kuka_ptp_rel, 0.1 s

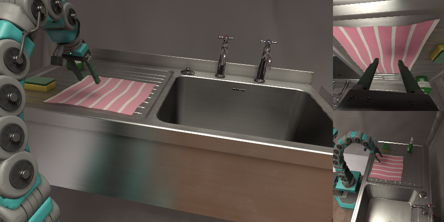R joints 4 -1 -6 13 9 34 12, 469 57 967, 49 -8 -87, 15 99 -1, 57. Torso joints 200. Camera -303 -341 1259, 89 14 -43, 19 -98 7

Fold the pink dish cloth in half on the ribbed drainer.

PTP_REL {A1 -0.96, A2 0.73, A3 -0.40, A4 -0.58, A5 0.83, A6 0.01, A7 0.31}
